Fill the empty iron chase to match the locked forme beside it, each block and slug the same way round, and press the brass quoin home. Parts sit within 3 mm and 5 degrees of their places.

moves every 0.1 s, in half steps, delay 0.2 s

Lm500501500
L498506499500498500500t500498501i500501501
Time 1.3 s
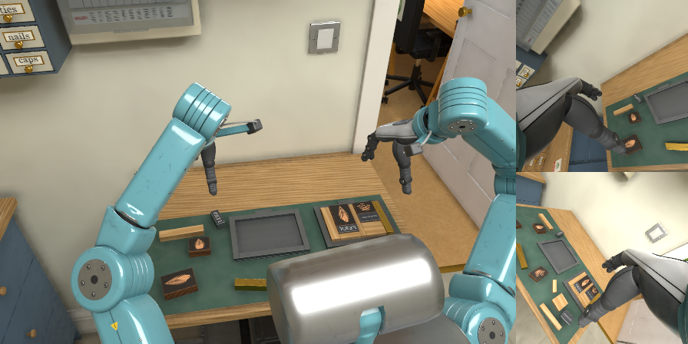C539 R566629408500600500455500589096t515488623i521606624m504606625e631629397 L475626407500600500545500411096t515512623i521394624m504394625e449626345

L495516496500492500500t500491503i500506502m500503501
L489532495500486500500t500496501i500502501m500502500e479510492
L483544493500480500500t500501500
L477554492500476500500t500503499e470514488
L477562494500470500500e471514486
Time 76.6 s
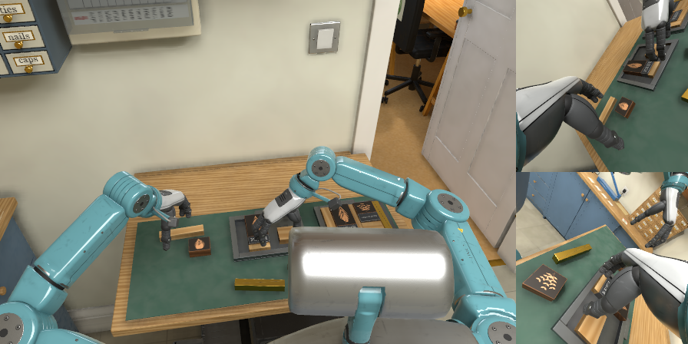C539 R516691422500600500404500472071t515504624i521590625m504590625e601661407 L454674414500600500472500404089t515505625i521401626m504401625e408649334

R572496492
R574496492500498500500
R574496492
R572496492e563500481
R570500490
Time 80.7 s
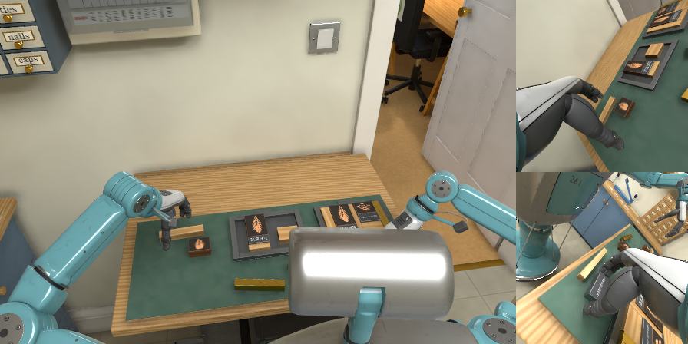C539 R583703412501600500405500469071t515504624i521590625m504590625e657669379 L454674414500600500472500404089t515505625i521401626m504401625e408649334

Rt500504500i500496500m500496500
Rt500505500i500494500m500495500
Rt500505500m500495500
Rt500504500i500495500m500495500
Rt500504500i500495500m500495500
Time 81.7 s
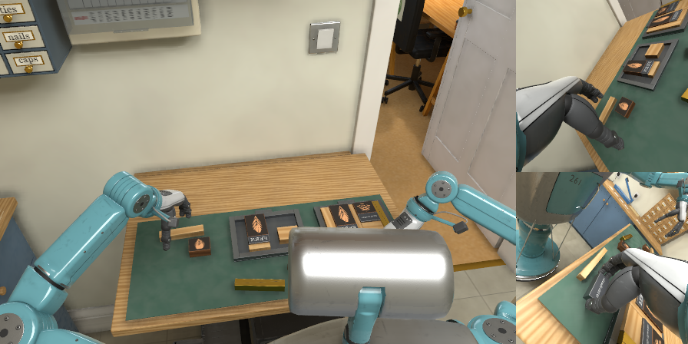C539 R583703412501600500405501470054t515513624i521583625m504581626e657669379 L454674414500600500472500404089t515505625i521401626m504401625e408649334

Rt501518497i499486499m500492498
Rt502529494i499480497m500488497
Rt502529494
Rt502530493i500480497m501487498
hold
Ri500480496m501487497
Ri499481496
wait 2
R500490500
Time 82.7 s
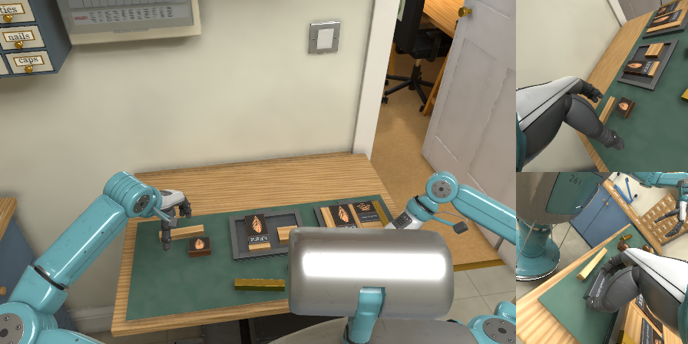C539 R583703412501600500405501470049t515515624i521579625m504579625e657669379 L454674414500600500472500404089t515505625i521401626m504401625e408649334

R500478500
R498464502e496482506
R494458502
R484462507
R473474513
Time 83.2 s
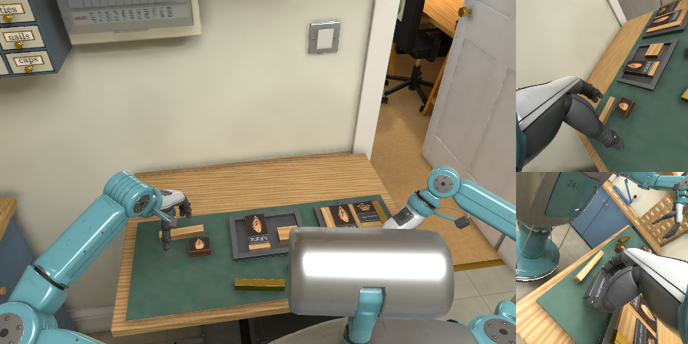C539 R583698413501600500405501470049t515515624i521579625m504579625e657668379 L454674414500600500472500404089t515505625i521401626m504401625e408649334

R455480520
R443486523
R437490525
R439494527500502500500t503531492m500488497
R443498527500506500500
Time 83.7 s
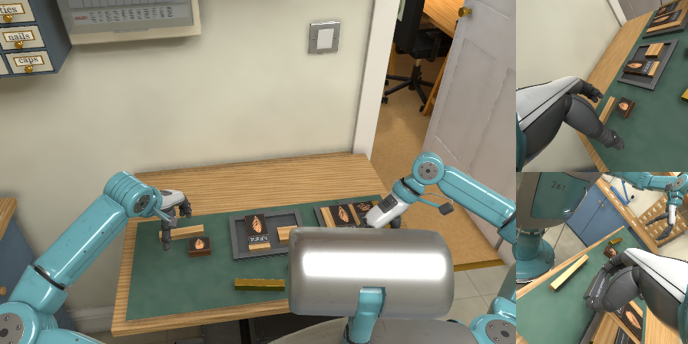C539 R572693417501600500405501469049t515515624i521579625m504579625e650666387 L454674414500600500472500404089t515505625i521401626m504401625e408649334

R445500527502506500500
R445498525502506502500e459492526
R445498525500506502500
R447498525500508500500
R447498525502508500500
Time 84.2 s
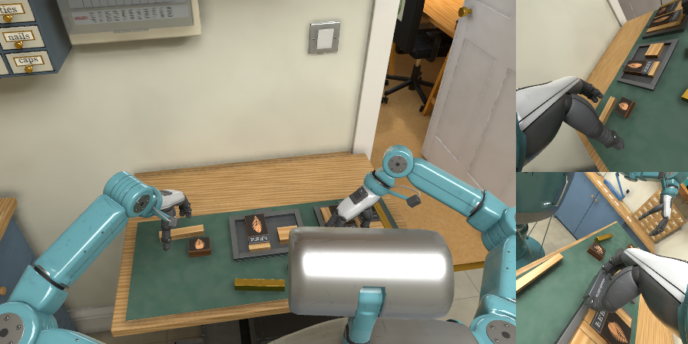C539 R557692424501600500404501474049t516515624i521579625m504579625e637665397 L454674414500600500472500404089t515505625i521401626m504401625e408649334

R447498527502508502500
R445498527500506502500
R447500527500506500500
R447500527502506500500
R449500527502506500500
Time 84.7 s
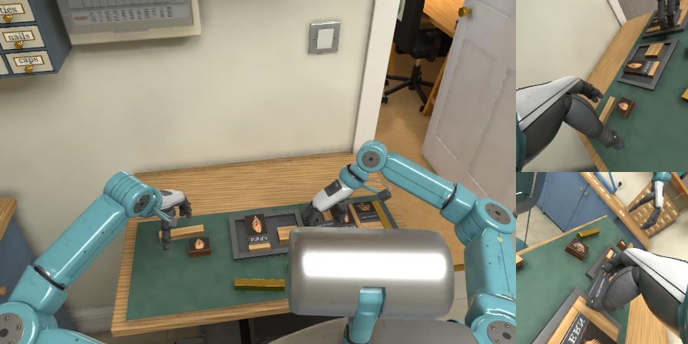C539 R543692431500600499402500480049t516515624i521579625m504579625e624664403 L454674414500600500472500404089t515505625i521401626m504401625e408649334

R449498527500506502500e451488513
R449498529502506502500
R447500531502506500500
R446506533
R448512533
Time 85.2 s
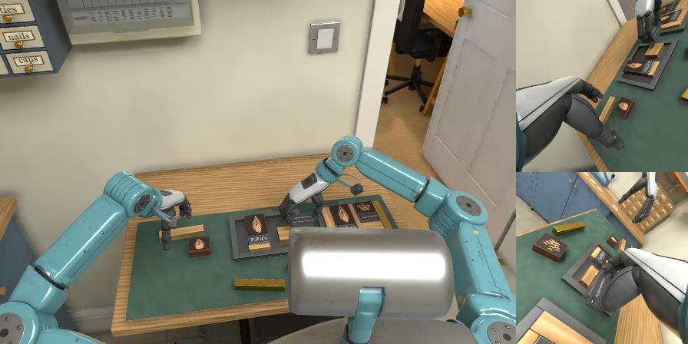C539 R529693439500600500401500485049t516515624i521579625m504579625e610662407 L454674414500600500472500404089t515505625i521401626m504401625e408649334

R463520524
R483524511
R496524504t501531492
R500522502
R500512500
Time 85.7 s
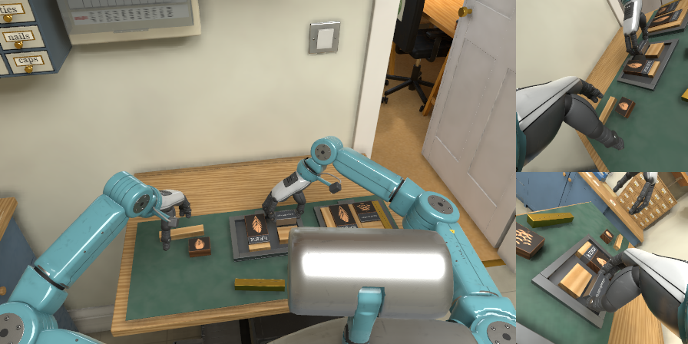C539 R520698445501600500401501486049t516515624i521579625m504579625e596663407 L454674414500600500472500404089t515505625i521401626m504401625e408649334

hold
hold
hold
R500500498
R502502498
R502504496
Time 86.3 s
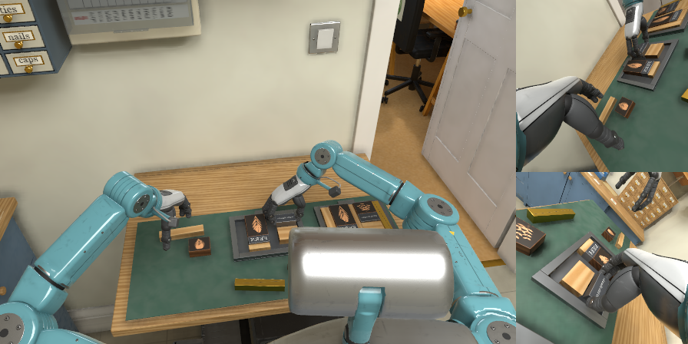C539 R520700445500600500401500486049t515515624i521579625m504579625e597665407 L454674414500600500472500404089t515505625i521401626m504401625e408649334

R502506496
R502504494500498500500
R502502492
R502498492
R502498492
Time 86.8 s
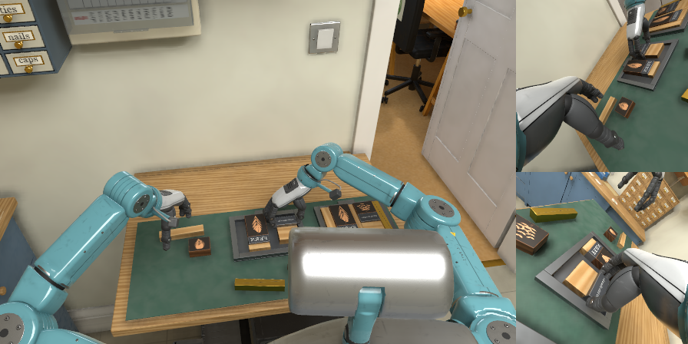C539 R520701444501600500401501486049t515515624i521579625m504579625e598666407 L454674414500600500472500404089t515505625i521401626m504401625e408649334

R502498492
R502498492
R502498492
R502498492
R501498490
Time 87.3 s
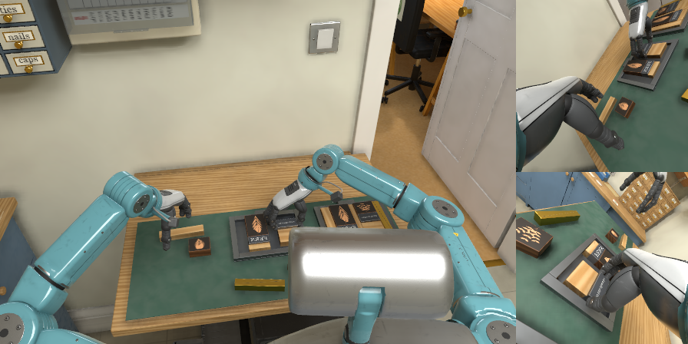C539 R520702442500600500401501485049t515515624i521579625m504579625e600666407 L454674414500600500472500404089t515505625i521401626m504401625e408649334

R501498490
R502498492e508494500
hold
R500498498
R500498496
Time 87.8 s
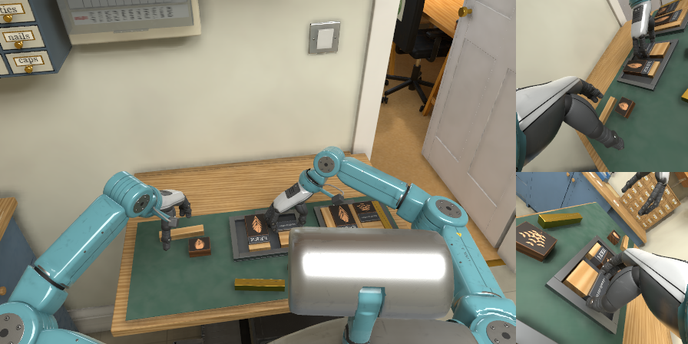C539 R521702440501600500401501486049t515515624i521579625m504579625e602666407 L454674414500600500472500404089t515505625i521401626m504401625e408649334

hold
R500498496
hold
R502500496
hold
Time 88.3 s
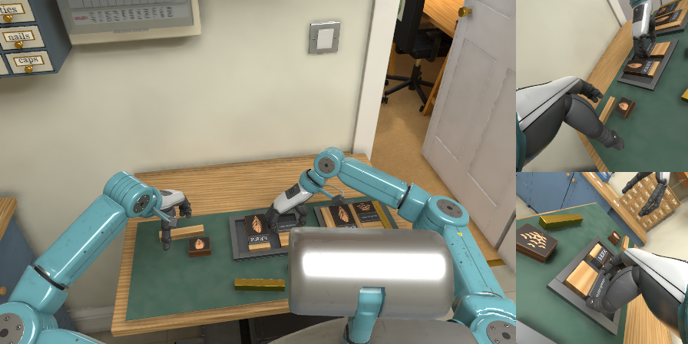C539 R521702439501600500401501485049t515515624i521579625m504579625e602666407 L454674414500600500472500404089t515505625i521401626m504401625e408649334

R500498496
hold
R500498500
hold
hold
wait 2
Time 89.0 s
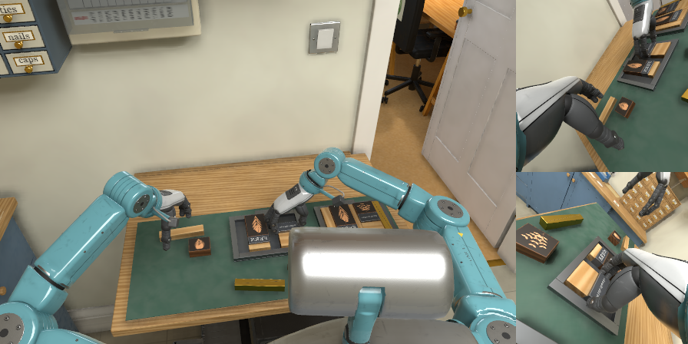C539 R521702439500600500401500486049t514515624i521579625m504580625e603666407 L454674414500600500472500404089t515505625i521401626m504401625e408649334

hold
hold
hold
R500500500
hold
R500500500
R500502500
hold
R500498500
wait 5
R500500500t502528494i500483497m500489498
Rt501513498i500492499m500495499
Rt500499500i500501500m500501500
hold
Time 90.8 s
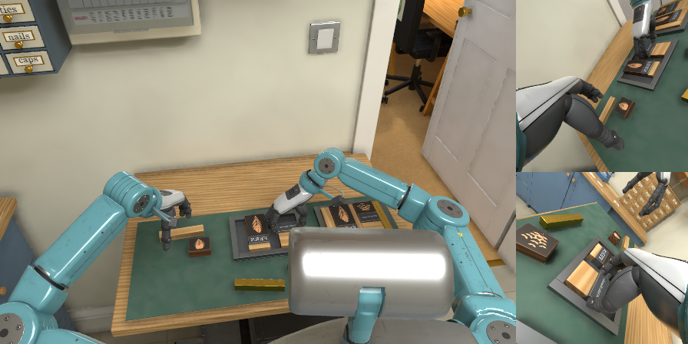C539 R521702439501600500401501486049t514515624i521579625m504580626e603666407 L454674414500600500472500404089t515505625i521401626m504401625e408649334

Rt500499500i500501500m500501500
Rt500498500i500502500m500502500
Rt500497500i500504500m500504500
Rt500492500i500507500m500507500
Rt500494500i500504500m500504500
Rt501497500i500501500m500501500
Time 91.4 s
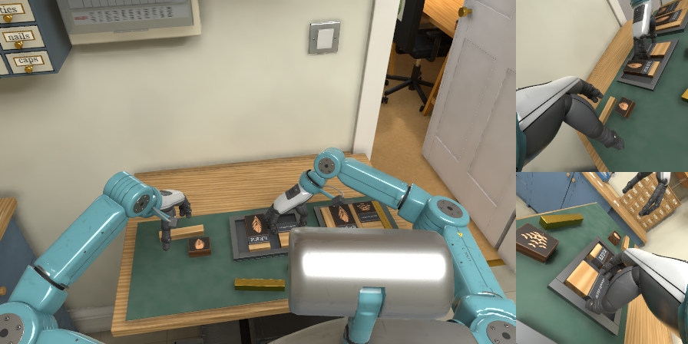C539 R521702439501600500401501486057t514511624i521583625m504583626e603666407 L454674414500600500472500404089t515505625i521401626m504401625e408649334

Rt501501500
hold
Rt500501500
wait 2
R500490498
R500480498
R500470500500502500500
R500470500500506500500
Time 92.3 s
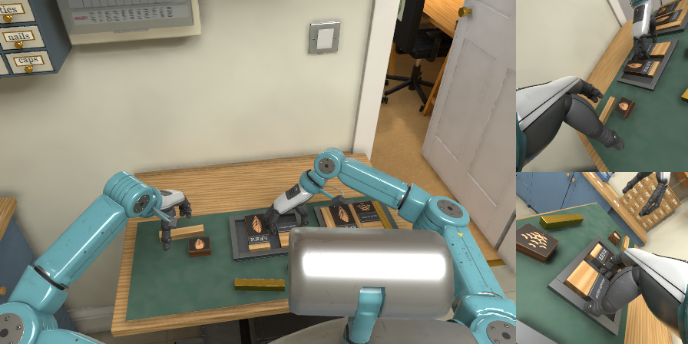C539 R521701439501600500401501486065t515507624i521587625m504587626e603666407 L454674414500600500472500404089t515505625i521401626m504401625e408649334

R500474494500516500500
R501480490500526502500
R503486482500530502500
R505488476500530500500
R504490470500530500500
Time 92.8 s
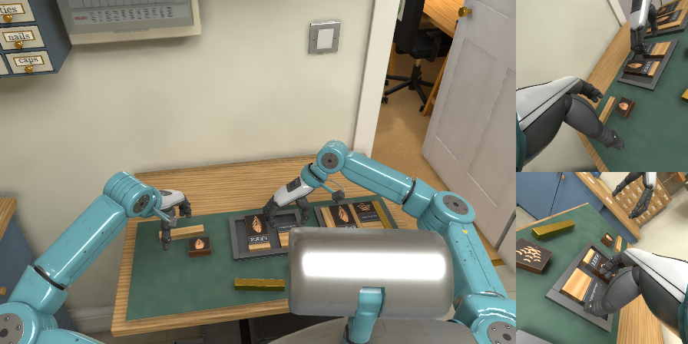C539 R521694437500600500400500497065t515507624i521587625m504587626e605662407 L454674414500600500472500404089t515505625i521401626m504401625e408649334

R506492468500532500500e534480494
R508494464500532500500
R506494462500532500500
R504496464498530502500
R506498466498530500500
